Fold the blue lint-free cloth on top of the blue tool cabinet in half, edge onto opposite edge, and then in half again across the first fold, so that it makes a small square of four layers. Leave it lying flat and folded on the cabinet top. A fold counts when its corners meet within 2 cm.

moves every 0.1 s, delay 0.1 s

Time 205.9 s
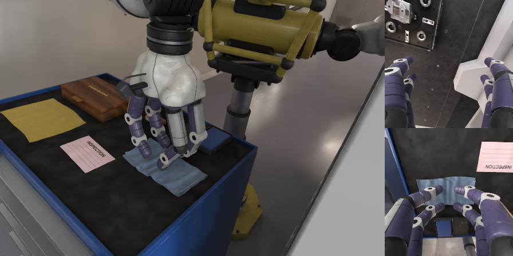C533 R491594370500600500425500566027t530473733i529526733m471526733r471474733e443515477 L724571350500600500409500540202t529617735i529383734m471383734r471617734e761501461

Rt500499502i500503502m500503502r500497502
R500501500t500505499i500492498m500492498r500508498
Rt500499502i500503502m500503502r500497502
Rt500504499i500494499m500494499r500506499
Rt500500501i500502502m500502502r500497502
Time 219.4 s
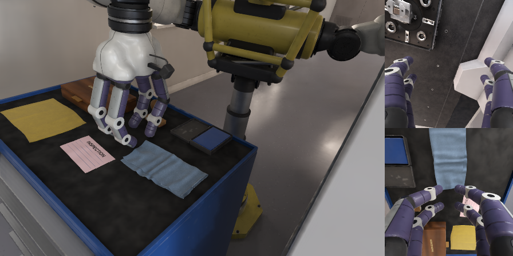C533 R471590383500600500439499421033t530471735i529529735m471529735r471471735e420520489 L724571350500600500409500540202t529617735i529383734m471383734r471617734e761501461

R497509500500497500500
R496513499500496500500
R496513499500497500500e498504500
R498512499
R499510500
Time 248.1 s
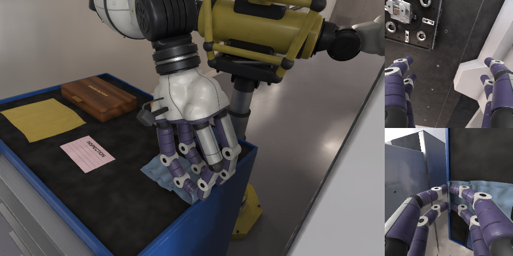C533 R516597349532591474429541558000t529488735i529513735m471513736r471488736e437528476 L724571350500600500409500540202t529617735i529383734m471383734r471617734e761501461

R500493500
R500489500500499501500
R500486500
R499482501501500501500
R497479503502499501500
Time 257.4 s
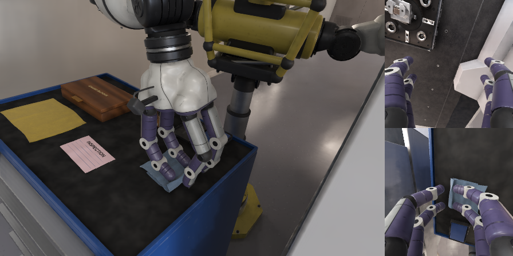C533 R505596357522597486420526555024t530475735i529525734m471524735r471475735e438524476 L724571350500600500409500540202t529617735i529383734m471383734r471617734e761501461

hold
hold
hold
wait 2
R499499500
hold
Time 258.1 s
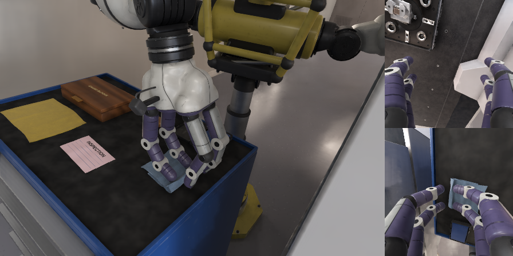C533 R506596357521597485420526555024t530475735i529525734m471524735r471475735e438524476 L724571350500600500409500540202t529617735i529383734m471383734r471617734e761501461

hold
hold
R501498499
R501495499500501500500
R504492502500502500500
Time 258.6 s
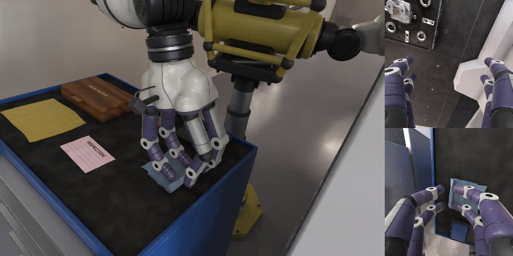C533 R506595357522597485420526555024t530475735i529525734m471524735r471475735e439524476 L724571350500600500409500540202t529617735i529383734m471383734r471617734e761501461

R506492504500504501500e501489503
R508494505500504501500
R508496504500503500500
R505499503
hold
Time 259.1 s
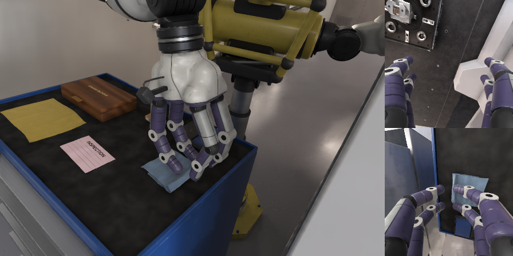C533 R509592359520597484424525559024t530475735i529525734m471524735r471475735e439520477 L724571350500600500409500540202t529617735i529383734m471383734r471617734e761501461

R500499500
hold
R500501499501499501500
R498502498505499506500
R496503497510499511500
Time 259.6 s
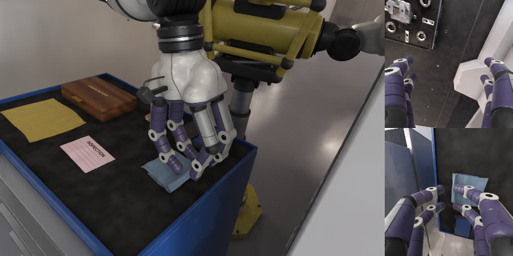C533 R509592359519597485423524559024t530475735i529525734m471524735r471475735e439520477 L724571350500600500409500540202t529617735i529383734m471383734r471617734e761501461

R497504495512499515500
R499506495512499516500
R499508496511499517500
R500509497509499516500
R501508499505500511500
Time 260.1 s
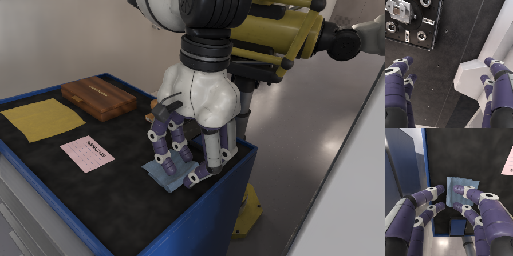C533 R506595358496600506419494559024t530475735i529525734m471525735r471475735e470522466 L724571350500600500409500540202t529617735i529383734m471383734r471617734e760501461

R501507500
R499505500
R499503500
R500501500
R500501500500500501500
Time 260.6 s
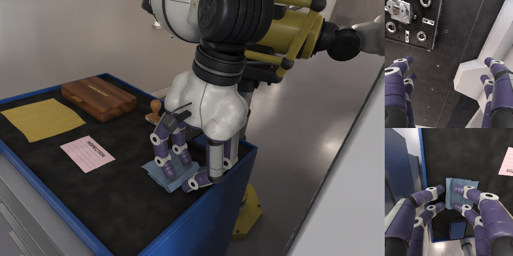C533 R506598358489599508420486559024t530475735i529525734m471525735r471475735e481524463 L724571350500600500409500540202t529617735i529383734m471383734r471617734e761501461

hold
Rt500505500i500496500m500495500r500505500
R500500500
Rt500505500i500496500m500494500r500505500
Rt500505500i500495500m500494500r500505500
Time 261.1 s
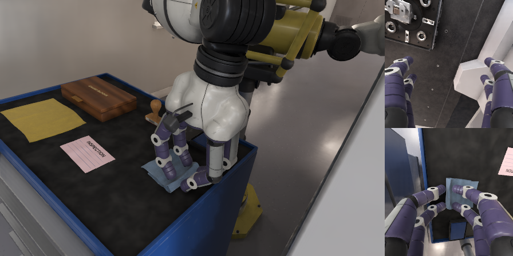C533 R506598358488599508420486559017t530480735i529522734m471521735r471479735e482524463 L724571350500600500409500540202t529617735i529383734m471383734r471617734e761501461

Rt500505500m500494500r500505500
Rt500505500i500495500m500494500r500505500
Rt500505500i500495500m500494500r500506500
Rt500505500i500495500m500494500r500506500
Rt500505500i500495500m500494500r500506500
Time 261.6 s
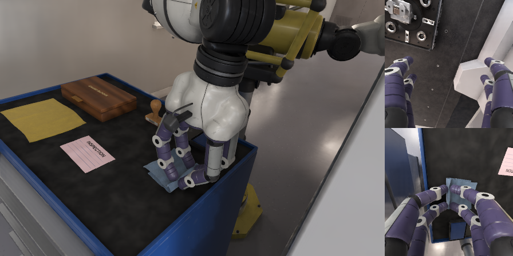C533 R506598358488599508420486559003t530487735i529515735m471513735r471486735e482524463 L724571350500600500409500540202t529617735i529383734m471383734r471617734e761501461

Rt500505500i500495500m500493499r500507499
Rt500506500i500494500m500492499r500508499
Rt500506499i500493499m500496498r500504498
Rt500508497i500489496m500487495r500513495
Rt500518491i500475488m500473487r500527487
Rt500527485i500463480m500460479r500540479
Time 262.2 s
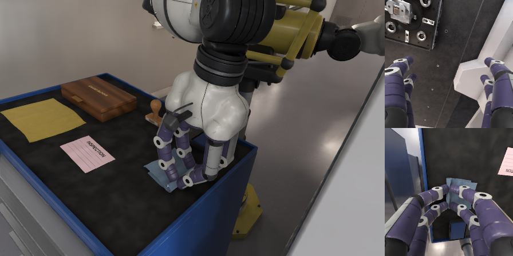C533 R506598358488599508420486559000t530489737i529514736m471512737r471486737e482524463 L724571350500600500409500540202t529617735i529383734m471383734r471617734e761501461

Rt500529484i500460478m500457477r500543477
Rm500458477
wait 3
R500498500
R500495500
R499490501
R498485502
R495478505e496485504
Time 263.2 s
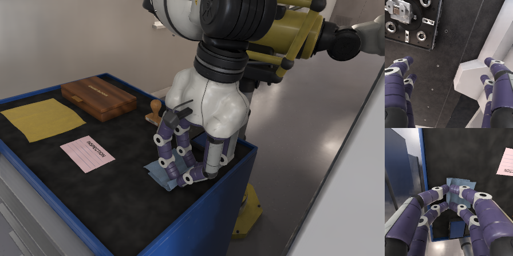C533 R506596358488599508420486559000t530490736i529514736m471511736r471487736e482524463 L724571350500600500409500540202t529617735i529383734m471383734r471617734e761501461

R493472508e491480507
R489468512e483478510
R484468516
R477471521
R471475526
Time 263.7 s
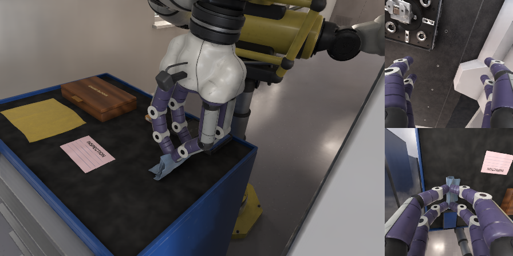C533 R501581363488599507420486559000t530490736i529514736m471512736r471487736e474513467 L724571350500600500409500540202t529617735i529383734m471383734r471617734e761501461

R466482530e452482522
R464488531e452485524
R465494530e455491523
R467497528e460495522
R473500523e471499516
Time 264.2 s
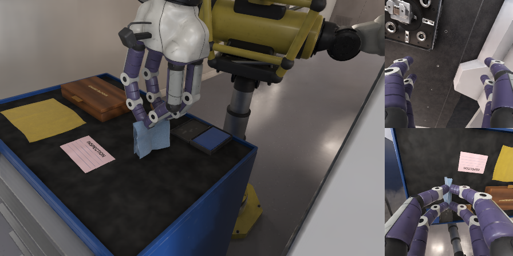C533 R484572377487599506420486559000t530490736i529514736m471512736r471487736e447503479 L724571350499600500409500541202t529617735i529383734m471383734r471617734e761501461

R481501516e481500511
R489501509
R493501505
R496501503
hold
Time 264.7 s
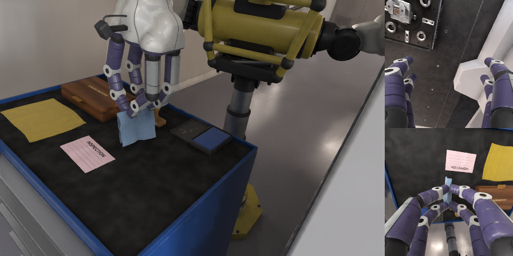C533 R474573385489599507420486559000t530490736i529514736m471512736r471487736e436502486 L724571350500600500409500540202t529617735i529383734m471383734r471617734e761501461

hold
hold
hold
hold
hold
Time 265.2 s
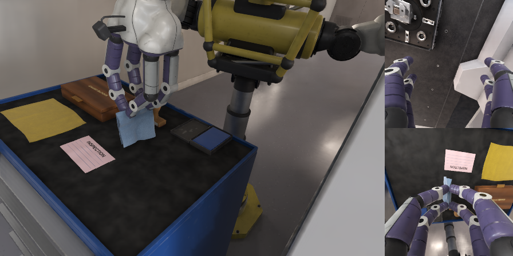C533 R474573385489599508420486559000t530490736i529514736m471512736r471487736e436503486 L724571350500600500409500540202t529617735i529383734m471383734r471617734e761501461

hold
hold
hold
hold
hold
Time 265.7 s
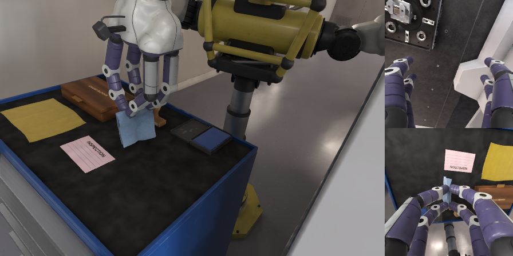C533 R474573385488599508420486559000t530490736i529514736m471512736r471487736e436503485 L724571350500600500409500540202t529617735i529383734m471383734r471617734e761501461

R504500497499500499500
R509500494499500498500
R516500489498500497500
R523500483496500495500
R532499477494500494500
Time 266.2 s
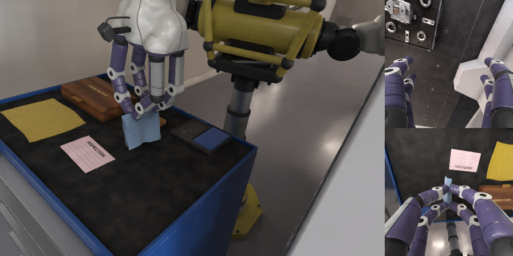C533 R479573382492600506420490559000t530490736i529514736m471512736r471487736e438504484 L724571350500600500409500540202t529617735i529383734m471383734r471617734e761501461

R536499473494500493500e517504489
R540499469494500493500e524504486
R540500469494500494500e526505484
R537502470494500495500
R531502474494500495500
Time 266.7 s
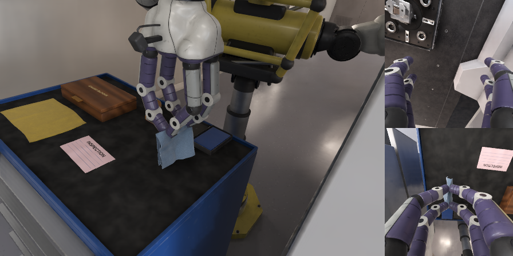C533 R500572367504600499420504559000t530490736i529513736m471511736r471487736e450507477 L724571350500600500409500540202t529617735i529383734m471383734r471617734e761501461

R523503480494500495500
R517503485494500496500
R510504492495500497500
R505505496497500497500
R498506500497500497500
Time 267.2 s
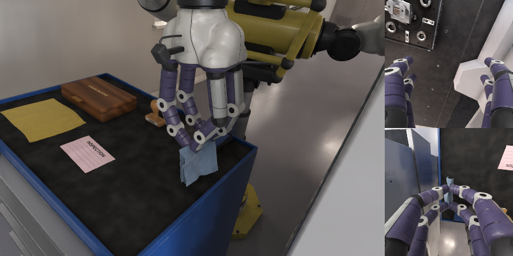C533 R510574359511599492420513559000t530490736i529513736m471511736r471487736e456511473 L724571350500600500409500540202t529617735i529383734m471383734r471617734e761501461

R493506504498500497500
R489506510498500497500e471500513
R485506513498500497500
R480507516498500496500
R478507518498499495500
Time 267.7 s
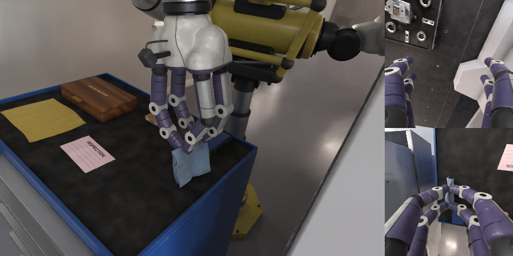C533 R505578363514598488421519558000t530490736i529513736m471511736r471487736e444512477 L724571350499600500409500540202t529617735i529383734m471383734r471617734e761501461

R476508519497499494500
R477509519497500494500e456510527
R476511520496500493500t500529485e456512528
R475513520496500492500e454519532
R475515520495499490500e454523534
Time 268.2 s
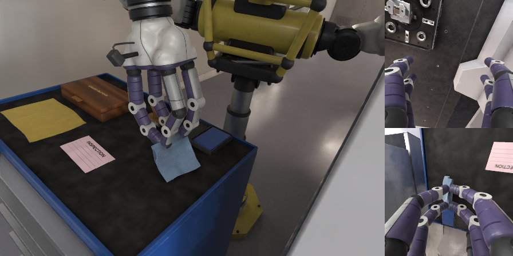C533 R493583372523595480423531556000t530490736i529513735m471511736r471487736e420516490 L724571350499600500409499540202t529617735i529383734m471383734r471617734e761501461

R475516519494499489500
R476517519494499489500
R477517518494500490500
R480517516495500490500
R482515515495499491500
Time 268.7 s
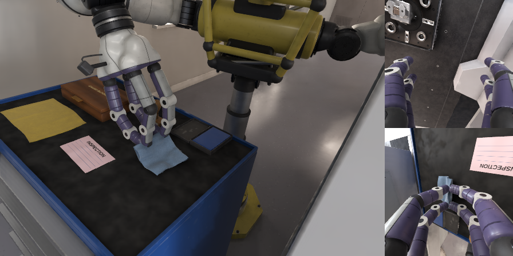C533 R482591381539587469430549551000t530490736i529513735m471511736r471487737e397529509 L724571350499600500409500541202t529617735i529383734m471383734r471617734e761502461

R486511511
R490507507
R496503503501500499500
hold
R499501500
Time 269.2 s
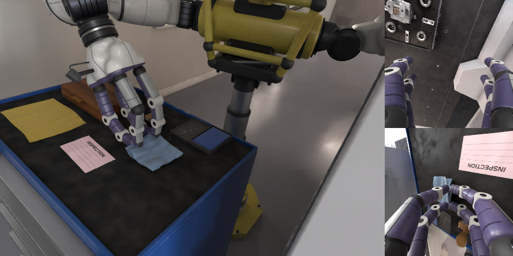C533 R476595385545583466433556549000t530490736i529513735m471511736r471487737e388538519 L724571350500600500409500540202t529617735i529383734m471383734r471617734e761501461

hold
R500499500501500501500
R500496500502500503500
R500490500504500505500e509483490
R498481502507500508500e515471485
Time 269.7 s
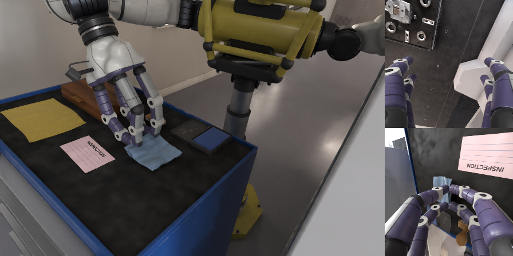C533 R476594385543584468432553550000t530490736i529513735m471511736r471487737e389536518 L724571350500600500409500540202t529617735i529383734m471383734r471617734e761501461

R495473505509500512500e521461481
R492469507511500515500
R490469509512500516500
R487471511513500516500
R485475513513500516500
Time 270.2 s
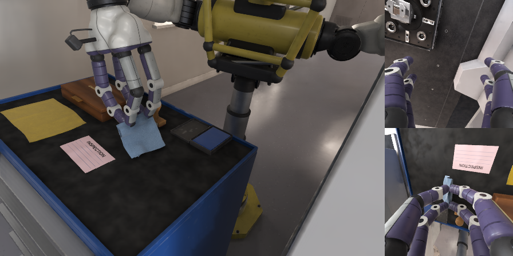C533 R471580389523596483423528557000t530490736i529513735m471511736r471487736e399519510 L724571350500600500409500540202t529617735i529383734m471383734r471617734e761501461

R485482514512500517500
R486489512512500517500
R489494509513500516500r500542477e535476477
R493499506512500515500
R497501503510500513500e533484479
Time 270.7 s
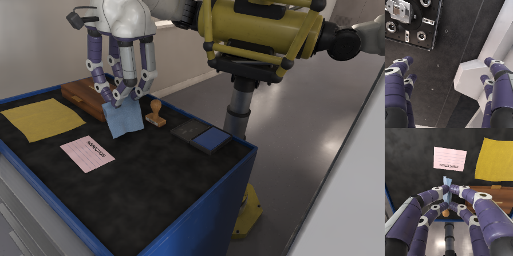C533 R462573396497600503419495559000t530490736i529513736m471511736r471487736e414505501 L724571350500600500409500540202t529617735i529383734m471383734r471617734e761501461

R499501501507500511500
hold
R500501501501500503500
hold
hold
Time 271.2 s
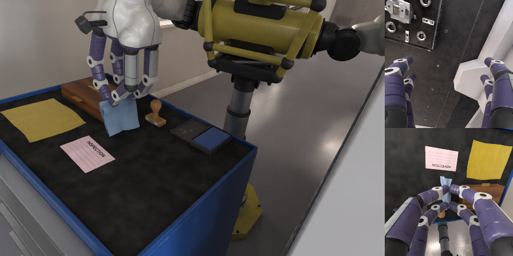C533 R461573397485598511421481558000t530490736i529513736m471511736r471487736e424501494 L724571350500600500409500540202t529617735i529383734m471383734r471617734e761501461

hold
hold
hold
hold
hold
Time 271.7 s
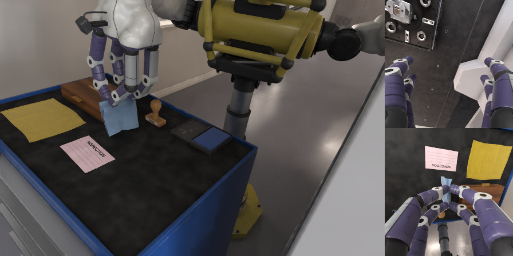C533 R461573397484598511421481558000t530490736i529513736m471511736r471487736e424501494 L724571350500600500409500540202t529617735i529383734m471383734r471617734e761501461

hold
hold
hold
hold
hold
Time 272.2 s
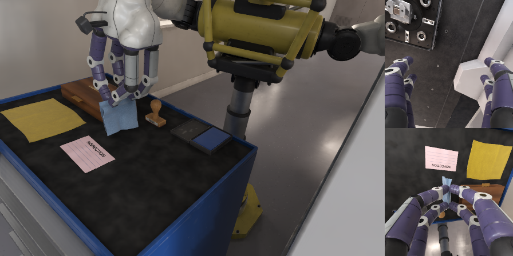C533 R461573397485598511421481558000t530490736i529513736m471511736r471487736e424501494 L724571350500600500409500540202t529617735i529383734m471383734r471617734e761501461

hold
hold
hold
hold
hold
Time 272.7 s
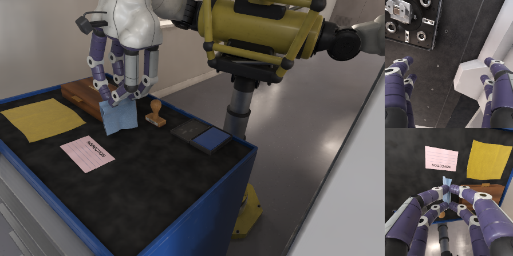C533 R461573397485598511421481558000t530490736i529513736m471511736r471487736e424501494 L724571350500600500409500540202t529617735i529383734m471383734r471617734e761501461

hold
hold
hold
hold
hold
